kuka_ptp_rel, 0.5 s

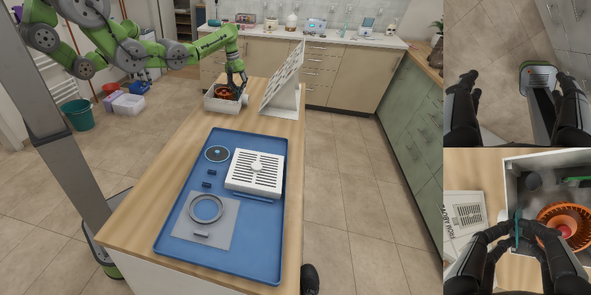R joints -4 29 36 35 129 114 22, 670 -208 83, 13 -21 -97, -54 81 -25, 1, tips 19 -9 147, 18 8 146, -18 9 146, -18 -9 147. L joints 14 -33 55 93 65 -154 142, 372 268 56, 0 0 -100, 0 -100 0, 126, tips 18 74 147, 18 -74 147, -18 -74 147, -18 74 147. Torso joints 789. Base. Camera -90 -942 581, 51 58 -64, 76 -65 1

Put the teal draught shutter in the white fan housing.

R: PTP_REL {A1 -3.81, A2 -5.41, A3 0.55, A4 4.77, A5 -6.67, A6 -5.22, A7 6.22}
R: GRIP(0.0)
R: SET_ring({ring_x 0.0, ring_y 0.8, ring_z -1.1})
L: PTP_REL {A1 -0.06, A2 0.14, A3 -0.04, A4 -0.14, A5 -0.03, A6 0.02, A7 0.03}
